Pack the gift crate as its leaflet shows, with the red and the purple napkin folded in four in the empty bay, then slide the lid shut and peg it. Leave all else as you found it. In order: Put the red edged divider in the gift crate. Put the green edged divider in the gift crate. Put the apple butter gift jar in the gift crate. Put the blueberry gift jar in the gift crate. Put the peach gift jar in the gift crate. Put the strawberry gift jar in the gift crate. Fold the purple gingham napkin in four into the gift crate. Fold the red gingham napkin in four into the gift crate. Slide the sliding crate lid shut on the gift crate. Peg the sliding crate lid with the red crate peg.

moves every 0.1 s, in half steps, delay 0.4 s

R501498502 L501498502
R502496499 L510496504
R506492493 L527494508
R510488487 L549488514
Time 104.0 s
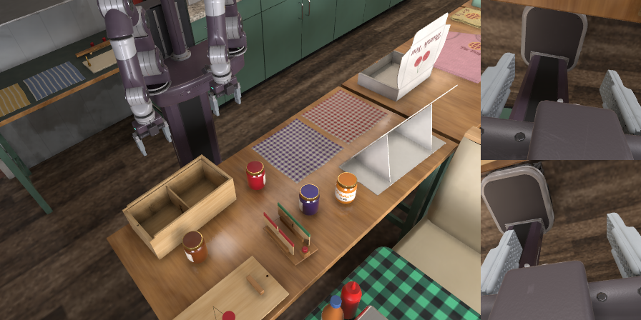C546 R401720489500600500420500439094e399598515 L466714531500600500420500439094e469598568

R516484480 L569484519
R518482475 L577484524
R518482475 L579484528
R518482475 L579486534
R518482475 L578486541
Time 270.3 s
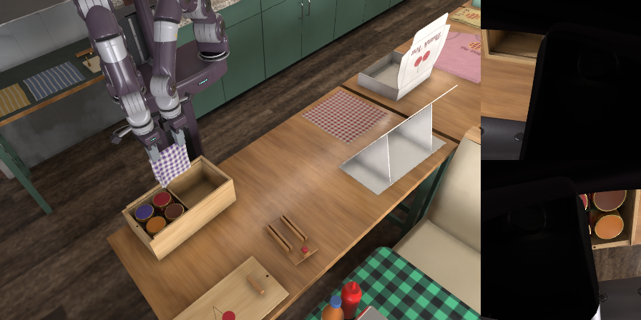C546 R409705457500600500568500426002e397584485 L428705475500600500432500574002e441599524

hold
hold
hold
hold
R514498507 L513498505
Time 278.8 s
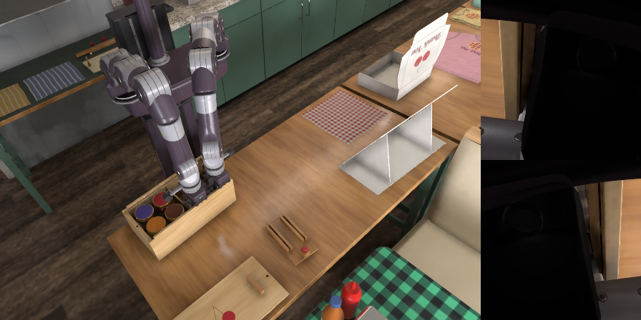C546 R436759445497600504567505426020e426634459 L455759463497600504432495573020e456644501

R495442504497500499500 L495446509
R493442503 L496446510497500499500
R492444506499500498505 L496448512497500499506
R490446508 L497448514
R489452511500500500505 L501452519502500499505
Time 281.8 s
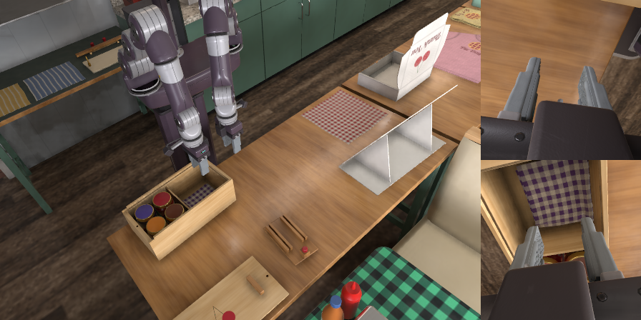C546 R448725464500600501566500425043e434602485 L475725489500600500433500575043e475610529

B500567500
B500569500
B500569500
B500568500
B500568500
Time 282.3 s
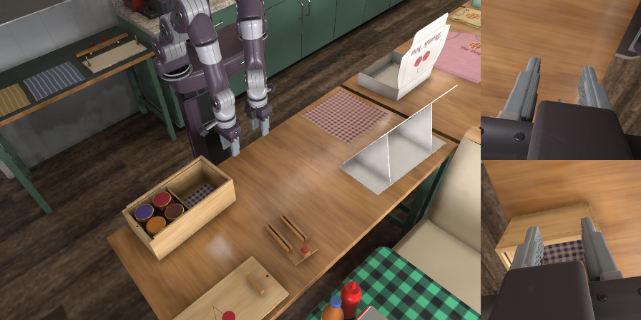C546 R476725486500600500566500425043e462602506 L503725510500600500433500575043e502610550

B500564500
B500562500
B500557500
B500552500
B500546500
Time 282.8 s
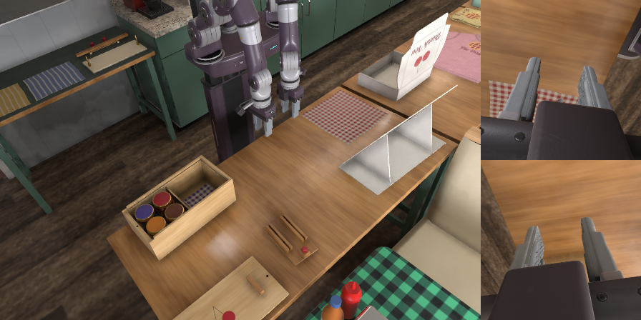C546 R506725509500600500566500425043e491602529 L533725533500600500433500575043e532610573

B500539500
B500531499
B500524500
B500516500
B500508500
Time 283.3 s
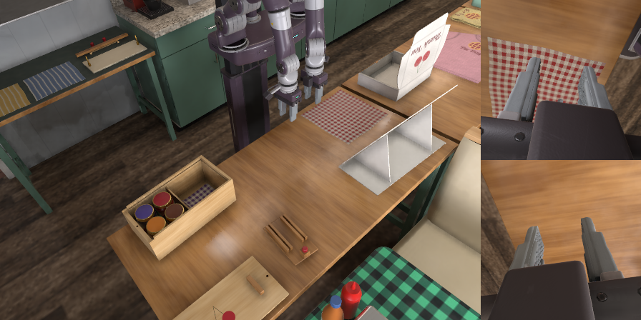C546 R526725524500600500566500425043e510602543 L553725549500600500433500575043e550610587

hold
hold
hold
hold
hold
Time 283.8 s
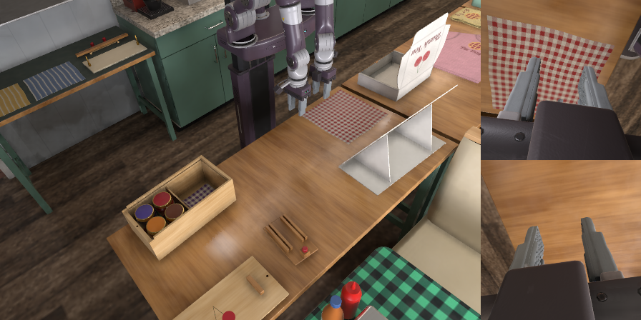C546 R534725530500600500566500425043e519602550 L561725555500600500433500575043e560610594

hold
hold
hold
R502500506 L510498513500486500500
R508500508 L519500525500470500500
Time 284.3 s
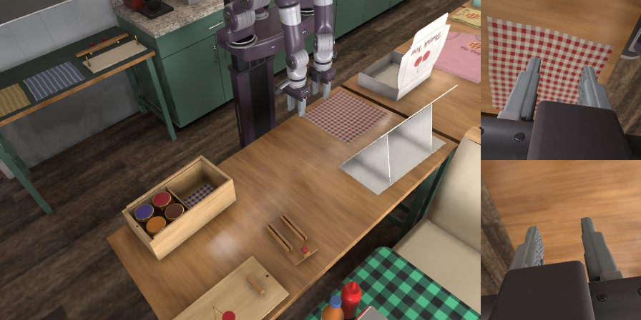C546 R533725530500600500566500425043e519602550 L560725554500600500433500575043e560610594

R514502512500502500500 L522500527500464500500
R518506516 L522500527500466500500
R519506518 L522500526500466500500
R520506517500502500500 L519500525500464500500
R520506516 L520500526500464500500
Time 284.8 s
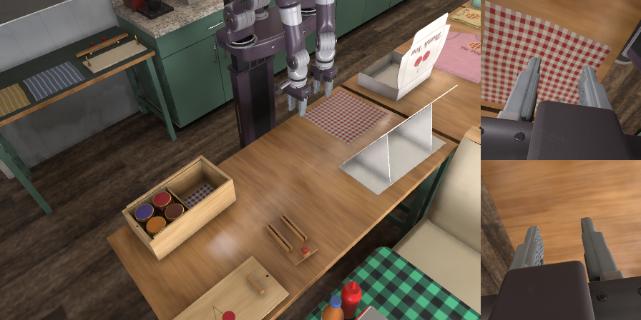C546 R535725531500600501566501425043e520603551 L564725558500600500421500561043e562609595

R520506517 L522502526500466500500
R520506516499502498500 L522504526500466500500
R520506516 L521502524500466500500
R518506516500502500500 L521502524500466500500
R517506515 L523502523500466500500
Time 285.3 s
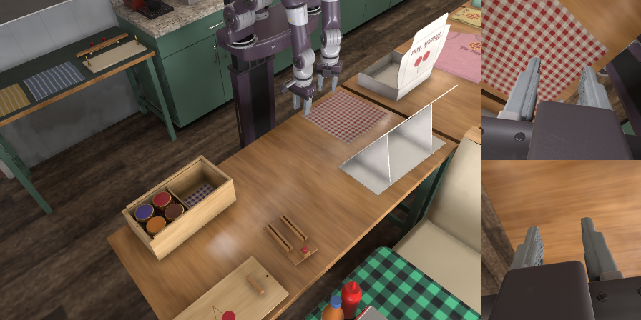C546 R540728535499600501565501424043e525604553 L569726564500600500405500532043e566607598

R519506514500502500500 L522502521500466500500
R520508516 L519502520502466499500
R518508516 L519502520502464499500
R516508517 L521502519500464500500
R516508517 L521504519500466500500
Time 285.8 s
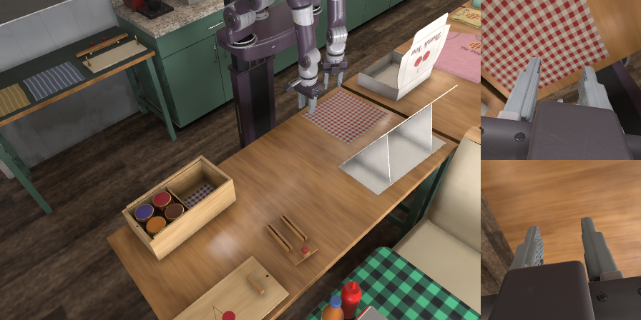C546 R546730539500600500563501423043e530607555 L576727570500600499400500499043e570606600

R516510517 L520504522500466500500
R518510516 L519502520499466498500
R520510516 L522500517499466498500
R519512514 L522502517500466500500
R517512515 L523502519500464500500
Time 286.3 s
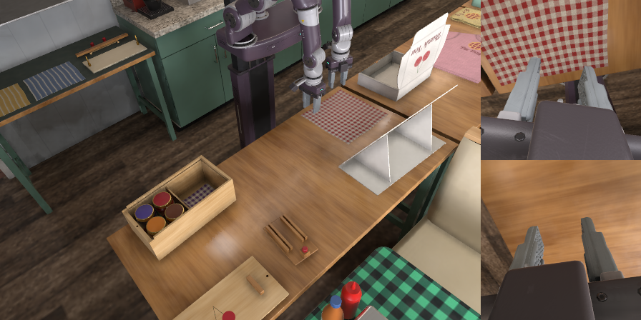C546 R551733543500600500563501423043e534609557 L581728575499600500406499466043e575606601

R517512515 L521502519500464500500
R517512515 L520504517500466500500
R515512515 L520506517500466500500
R513512516 L520508517500466500500
R514514513 L520508517500466500500
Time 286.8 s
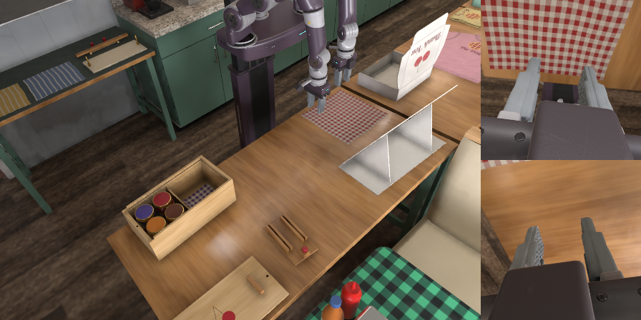C546 R556737546500600500563501423043e539613559 L588729580500600499423499436043e579606603

R514514512 L520508516500466500500
R513514510 L521508515501466497500
R513514510 L523510514501466497500
R509514511 L523510514500466500500
R509514511 L521508515500464500500
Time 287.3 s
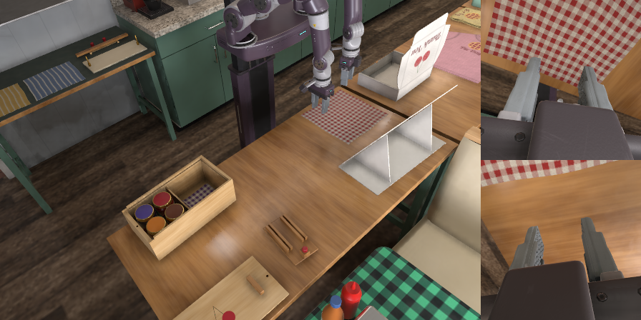C546 R560740550499600500563501423043e542616561 L593731584499600499446499416043e584608604

R509514511 L520508516500464500500
R506516510 L520510516500466500500
R506518508 L521510515499466498500
R505518507 L523510514499466498500
R505520507 L521512513500466500500
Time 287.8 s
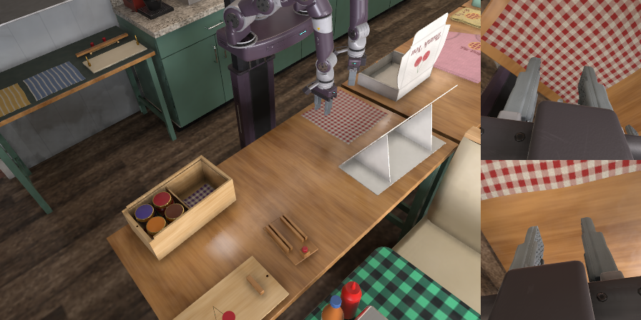C546 R563745552500600500563501423043e546620563 L600734587500600500477500403043e589610605

R508520508 L519516514500466500500
R506522510 L518520512500466500500
R506522510 L519520509499466498500
R505522507 L519522509499466498500
R503522507 L517524510500466500500
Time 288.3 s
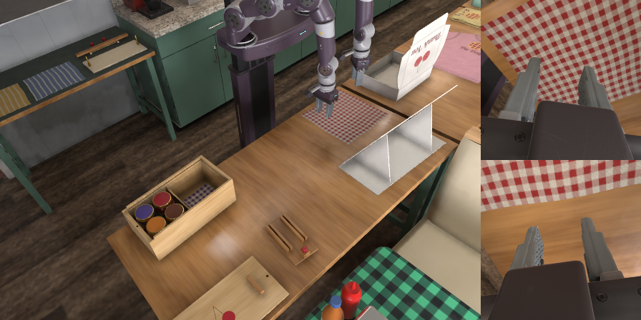C546 R566751554500600500563501422043e549627564 L607739591500600500513500401043e596614607

R503522507 L515528511500466500500
R502522506 L515532511500466500500
R502522506 L515538509499472498500
R504520505 L511546511499478498500
R503514503 L511564511500482500500
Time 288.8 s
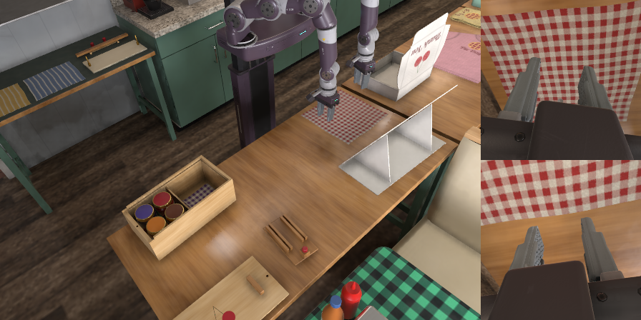C546 R568758557499600500563501423043e552633565 L612746594500600500545500411043e602621607

R501508502 L512572508500488500500
L507548506499494498500
hold
hold
hold
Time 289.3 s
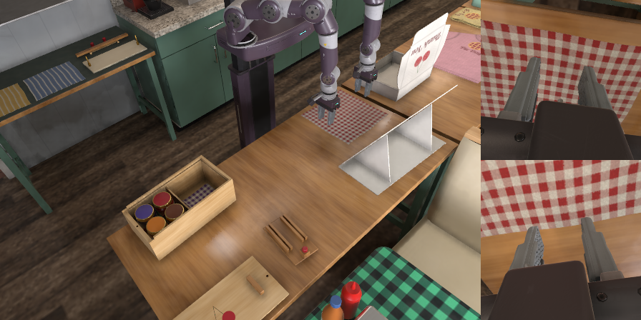C546 R569763557500600500563501423043e553638565 L617762596499600500563501422043e608636605

L498498501500500500500
hold
hold
R497498499
hold
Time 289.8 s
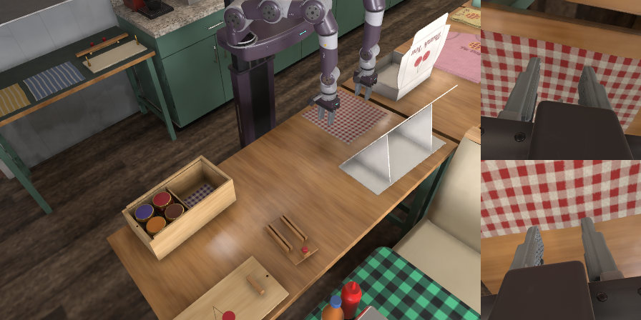C546 R569763557500600500563500423043e553638565 L617763596500600500563500423043e608637605

hold
hold
R498504501 L498502501
R498510501 L496508502
R498516501 L496514500
R498520501 L497516499
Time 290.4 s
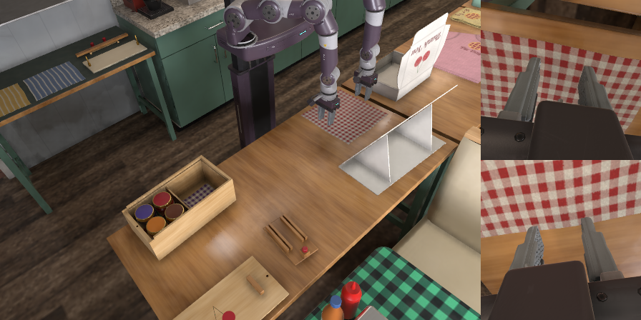C546 R569763557500600500563501423043e553638565 L617764596500600500563500423043e609637605

R498522501 L497518499
R497522499 L496520500
R497520499 L497520499
R497520499 L498518501
R498514501 L500512500
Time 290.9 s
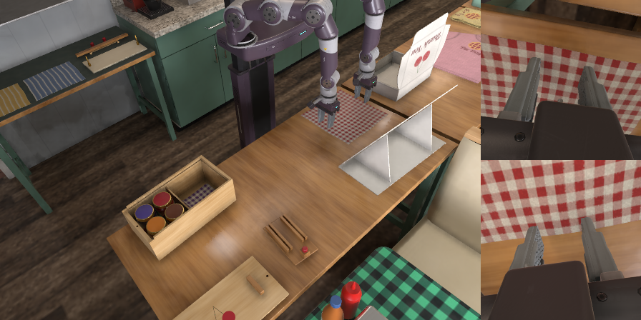C546 R569768557500600500563501423043e554643565 L617768596500600500563500423043e609642605

R498508501 L498508501
hold
hold
R498504501500500500492 L500502500500500500492
hold
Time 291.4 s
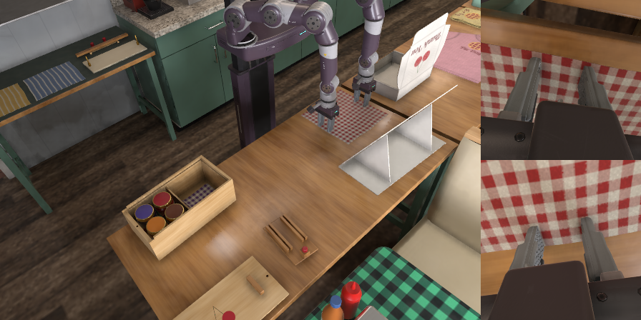C546 R569772557500600500563500422043e554647564 L617772596500600500563500423043e609646604

hold
hold
R499504503500500500493 L499502498500500500493
hold
hold
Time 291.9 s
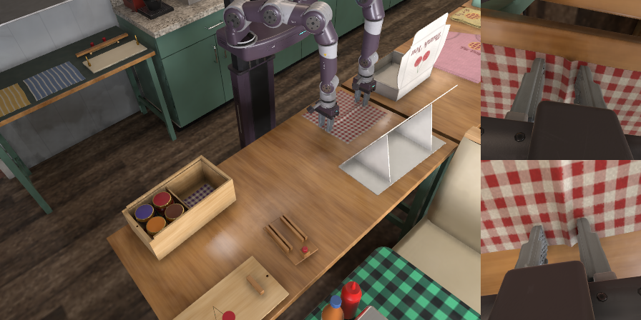C546 R569772557500600500563500422035e554647564 L617772596500600500563500423035e609646604

hold
R496504502500500500492 L498502501500500500492
hold
R496502502500500500493 L498502501500498500493
hold
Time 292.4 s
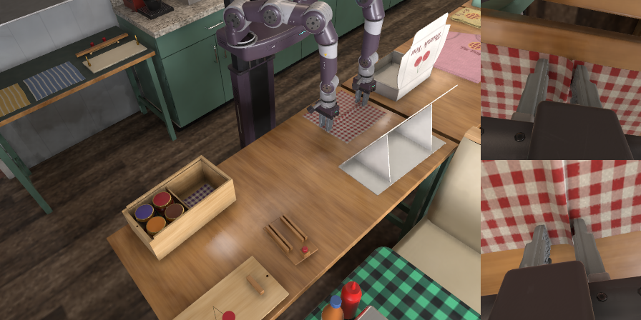C546 R569772557500600500563500423028e554647565 L617772596500600500563500423028e609646604

L496502502500500500500
R498502501500500500495 L496502502500500500495
hold
R496502502
R496502502500500500495 L498502501500500500495
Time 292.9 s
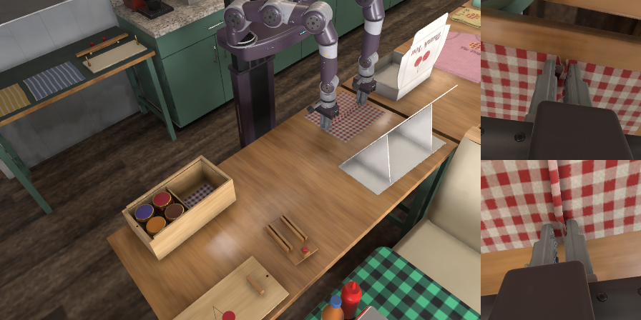C546 R569772557500600500563500423014e555647565 L617772596500600500564500423014e609646604

hold
L498502501
hold
hold
hold
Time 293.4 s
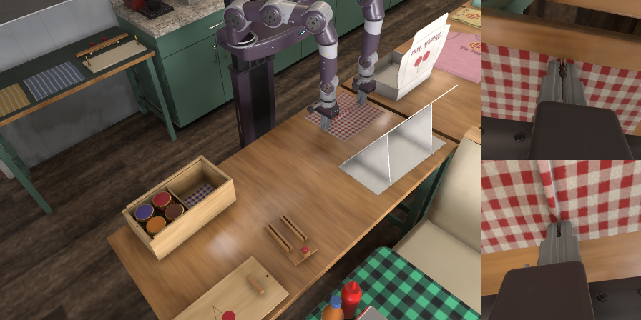C546 R569772557500600500563500423002e555647565 L617772596500600500564500423005e609646604

hold
L498500501
R498494501 L498494501
R498484501 L498484501500502500500
R496468502 L496470502
R494458502 L495458504
R494454500 L494454502
R492454501 L492454501
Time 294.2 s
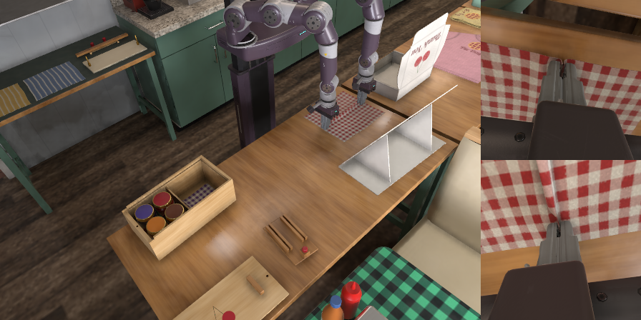C546 R569772557500600500563500423002e554645565 L617771596500600500564500423002e609644604

R491456504 L489454505
R490458506 L488456507
R486456508 L486458508
R483456507 L486458508
R482460508 L483458507
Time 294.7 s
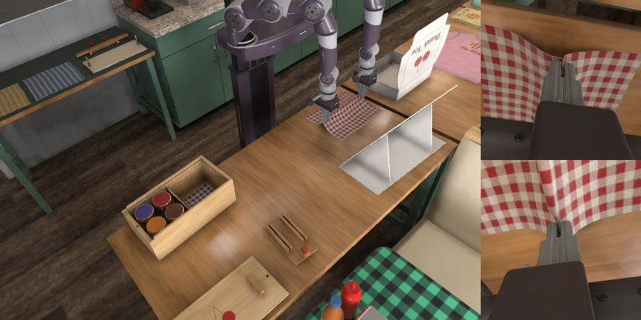C546 R568760557500600500563500423002e552634566 L616760596500600499563499422002e607632606

R482462510 L482460508
R480460510 L480462510
R479462513 L479464513
R478464516 L480464515
R480468515 L482466514
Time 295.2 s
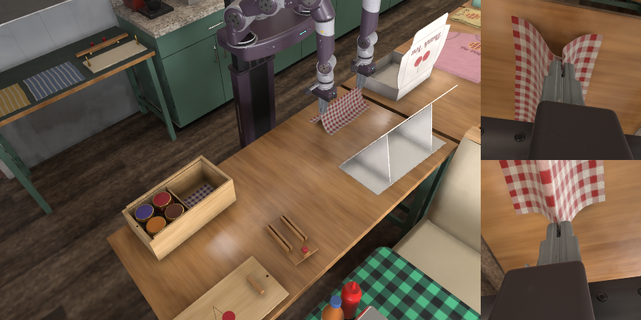C546 R565750559500600500563500423002e550624567 L612749598500600499563500422002e604623608

R483476511 L485476511
R488486507 L490486508
R493494505 L493494505
L498496501
R498498501
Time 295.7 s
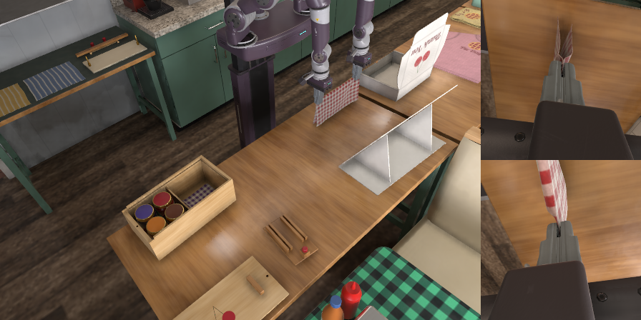C546 R560740562500600500563500423002e546614570 L607739601500600499563500422002e599613611

hold
hold
hold
hold
hold
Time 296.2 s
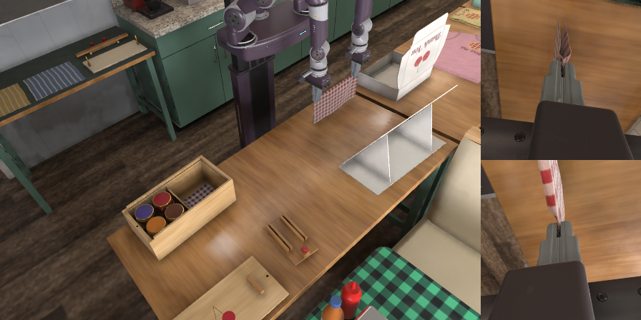C546 R558738563500600500563500423002e545612571 L606738602500600500563500422002e598611612

hold
hold
hold
hold
hold
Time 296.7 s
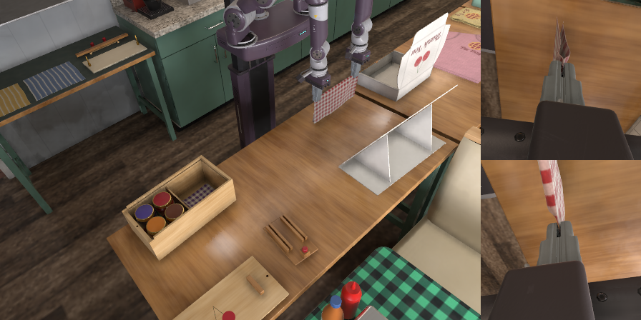C546 R558738563500600500563500423002e545612571 L606738602500600500563500422002e598612612

hold
R500504496502500499500 L501502497
R504508490 L503506492503500501500
R508514484503500501500 L505512487
R511520480503500503500 L507518482503500501500
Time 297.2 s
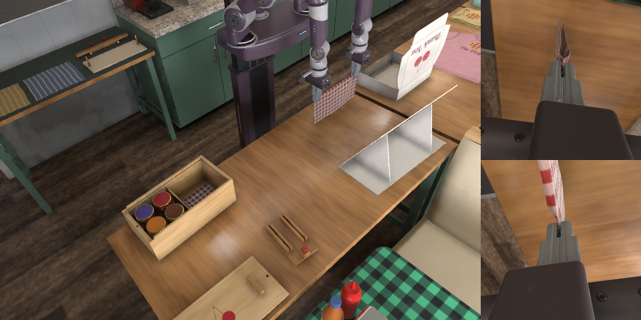C546 R558738563500600500563500423002e545612571 L606738602500600500563500422002e598612612

R511522480 L510522478503500501500
R511520480501500502500 L513522479503500503500
R512518482503500501500 L512522482
R513520484503500503500 L512522482503500501500
R515520483 L512520482503500503500
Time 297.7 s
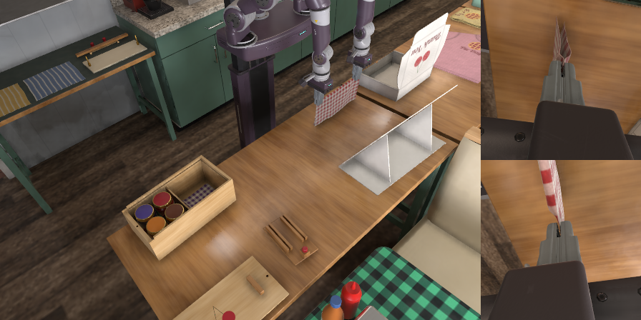C546 R561742559498600503563503423002e546618566 L608741598499600502563502423002e600616608

R515522483503500501500 L514520481503500503500
R514522481503500501500 L515520483
R511522480503500503500 L513520484501500502500
R512522482 L513522484503500503500
R512522482501500502500 L515524483
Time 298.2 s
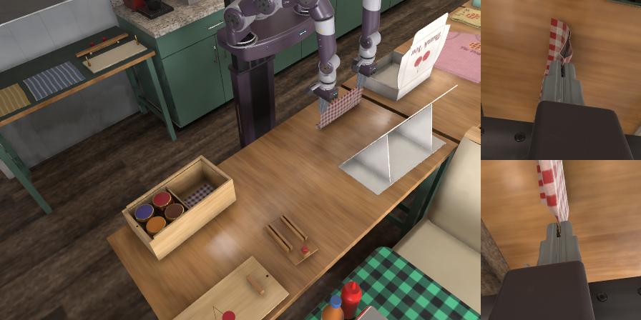C546 R564747555496600505563506423002e548624563 L612747594496600505563506423002e602623605

R511522480503502501500 L515524483501500502500
R512520482 L513522484501500502500
R510520483501500502500 L514520481503500501500
R510522483 L514520481
R515524483503500501500 L512520482
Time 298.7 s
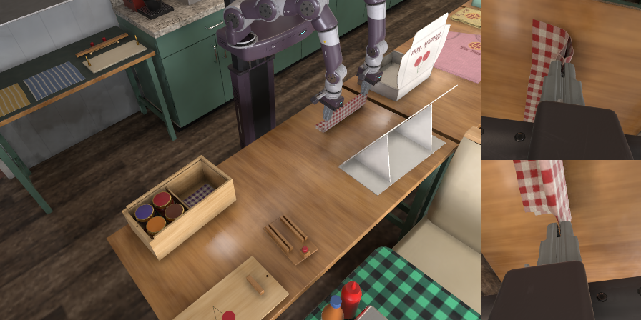C546 R569755549493599508563511423002e549635559 L617755588493599508563510423002e606633602

R517524484 L512520482500500500500
R515522483 L513518484503500501500
R514520481500500500500 L515518483
R514518481 L514520481
R512518482 L511520480
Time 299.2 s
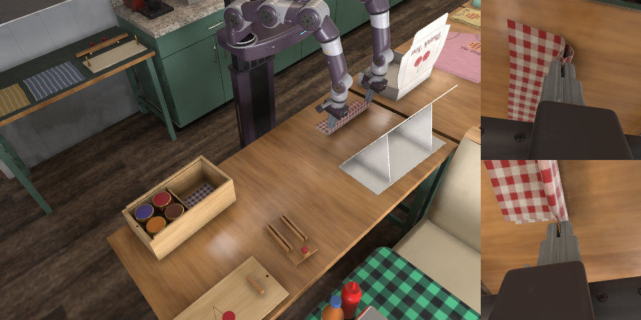C546 R573762544491599511562514423002e550645556 L621761583492599510563513423002e607642599

R512518482 L512518482
R515516483 L515516483
R512512486 L512512486
R505508491 L507506491
R501502497
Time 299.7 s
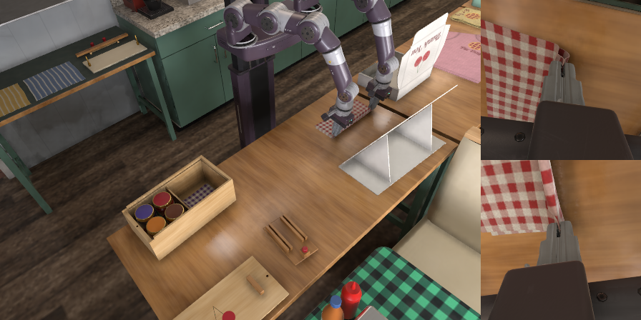C546 R577767538491599511562514423002e549654555 L625767577491599511563514423002e608651598

L498500501
hold
hold
R500498496500500500514 L501498497500500500505
R505498491500500500515 L506498493500500500515
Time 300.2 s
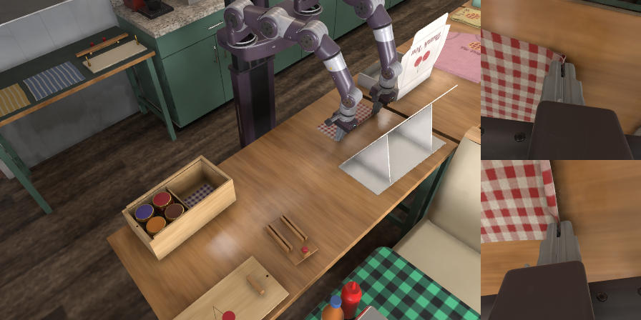C546 R580770536491599511562514423002e549659555 L627770574491599511563514423002e608654598

R508498488 L508498488
R511496485499500498511 L513496484497500499511
R513496484497500497500 L511496485497500497500
R511496485497500497513 L511494485497500497513
R509492485496500495500 L511490485496500495500
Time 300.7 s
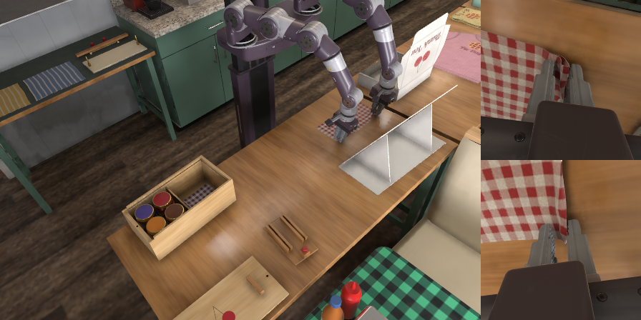C546 R581770534491599511562514423017e549661554 L629770573491599511563514423017e608656598

R512484486493500494500 L513486484493500494500
R508480492494500496500 L509482490493500494500
R502478499494500496500 L503478497494500496500
R500476500494500496500 L498476501497500497500
R497476503497500497505 L497474503497500497505
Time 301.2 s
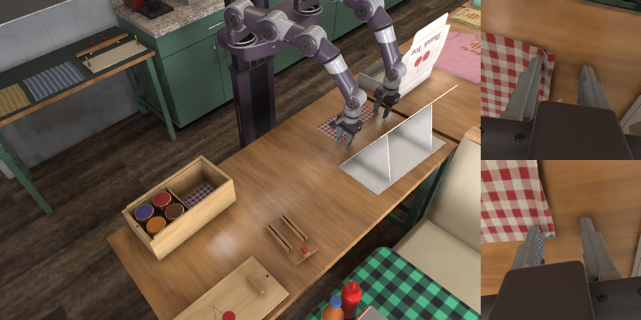C546 R584769529494599508563510423041e548661554 L632769569494600508563510423041e608656597

R495476504 L495476504
R495476504499500498500 L495476504497500499497
R495482504499500498497 L495482504
R495486504 L497488503
hold
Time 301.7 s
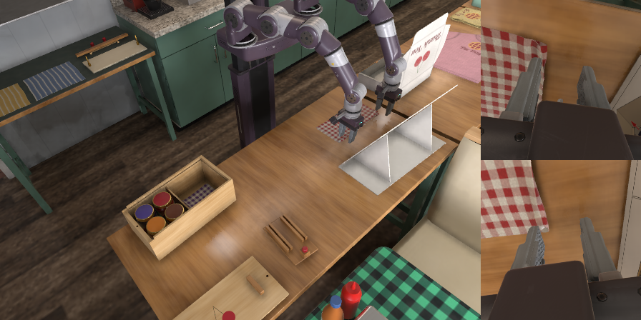C546 R585763529497600503563504422046e549653554 L633763568497600503563504423046e608648598

L498496501
hold
hold
hold
hold
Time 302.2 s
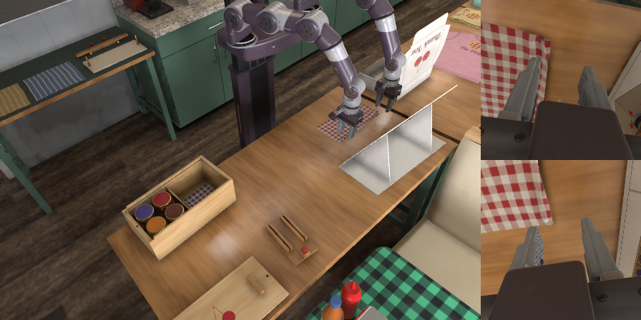C546 R585760530498600503563503422043e549649554 L633760568498600502563503422043e608645598

hold
hold
L496498500
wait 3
R500498504498494501500 L493494505500504500500
R500496506498488501500 L487492510499512498500
R498494512499480498500 L477490516499522498500
R498492516499474498500 L470488521499528498500
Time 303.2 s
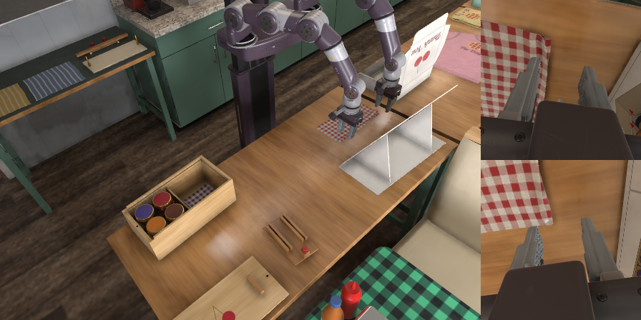C546 R585760530498600503563504422043e549649554 L632760568498600502563503422043e608645598

R498490516499470498500 L468488522499530498500
R499490513499470498500 L468490522499530498500
R502494514499472498500 L469492519499530498500
R504494516499472498500 L470492517499530498500
R505494513499470498500 L471494519500528500500
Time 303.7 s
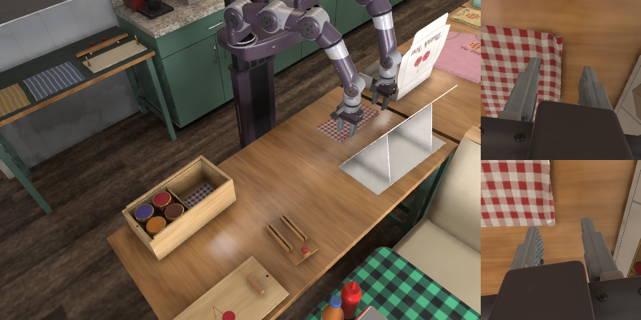C546 R585759532498600502576503435043e550646556 L627758572499600502548502412043e605639598

R505496513499470498500 L471496519500528500500
R504498514499472498500 L470498517499530498500
R503498512500472500500 L471498514499530498500
R507498512500470500500 L469498515499530498500
R510498513502470499500 L469498515499530498500
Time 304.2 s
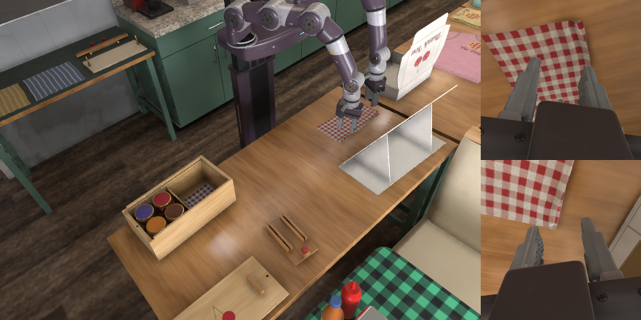C546 R587758536499600500591501459043e551644559 L619756577501600500522500402043e602634599

R508498514502472499500 L469500515499530498500
R508500514502472499500 L469500515498530496500
R507500512502472499500 L468500516500530496500
R508500510502472499500 L467498514501528497500
R506500510500470500500 L464500513499528498500
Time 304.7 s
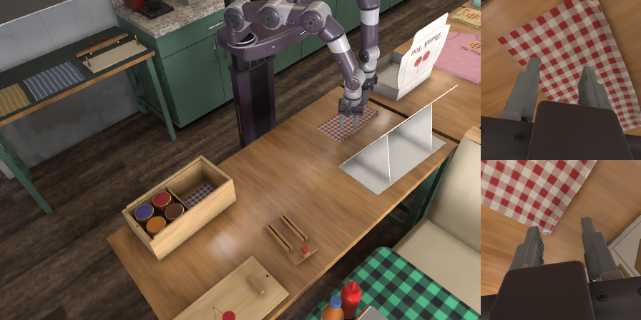C546 R589758539499600501599501486043e552645561 L612756581503600499492499400043e598632598

R507500512500470500500 L467504509499530498500
R512500512502472499500 L470504506499530498500
R514502513502472499500 L471504503499530498500
R513504516502472499500 L472504496498530496500
R515502520502470499500 L473506492498530496500
